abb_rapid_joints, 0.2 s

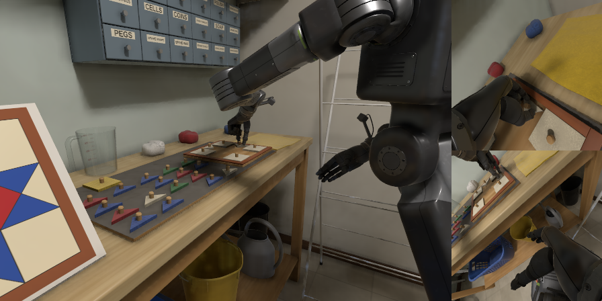R joints -16 26 -28 118 43 -45 57, 255 -9 -9, -21 87 -45, 91 0 -42, 96, tips 15 -12 123, 21 106 124, 4 106 125, -13 107 122, -28 104 102. L joints 60 27 -74 75 33 -63 60, 605 155 45, 0 0 -100, -99 -11 0, 11, tips 15 -29 124, 15 -65 125, 6 -44 74, -10 -41 65, -21 -39 59. Torso joints 397. Base. Camera -390 665 305, 88 -39 -26, -41 -91 -1
T_ROB_R: MoveAbsJ [-15.9,25.6,-28.2,117.6,42.8,-45.4,57.1], vmax, fine, tool0;
T_ROB_R: g_MoveTo 96.0;
T_ROB_R: Set_thumb [14.9,-12.0,123.1];
T_ROB_R: Set_index [21.1,105.7,124.2];
T_ROB_R: Set_middle [3.9,106.2,125.3];
T_ROB_R: Set_ring [-12.6,106.7,121.6];
T_ROB_R: Set_little [-28.2,104.4,102.2];
T_ROB_L: MoveAbsJ [60.3,27.5,-73.5,74.7,32.9,-63.1,59.8], vmax, fine, tool0;
T_ROB_L: g_MoveTo 10.6;
T_ROB_L: Set_thumb [15.4,-28.7,124.4];
T_ROB_L: Set_index [15.0,-64.9,125.1];
T_ROB_L: Set_middle [5.9,-43.7,74.0];
T_ROB_L: Set_ring [-10.1,-40.5,65.4];
T_ROB_L: Set_little [-21.2,-39.1,59.2];
Set_torso [397.0];
Set_base [0.0,0.0,0.0];

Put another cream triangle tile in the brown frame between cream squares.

T_ROB_L: MoveAbsJ [60.5,27.5,-73.4,74.9,33.0,-63.3,59.8], vmax, fine, tool0;
T_ROB_L: g_MoveTo 10.7;
T_ROB_L: Set_thumb [15.5,-28.9,124.4];
T_ROB_L: Set_index [14.7,-64.6,125.1];
T_ROB_L: Set_middle [6.2,-43.3,74.0];
T_ROB_L: Set_ring [-10.1,-40.5,65.6];
T_ROB_L: Set_little [-20.8,-39.1,59.2];
Set_base [0.0,-0.1,0.0];
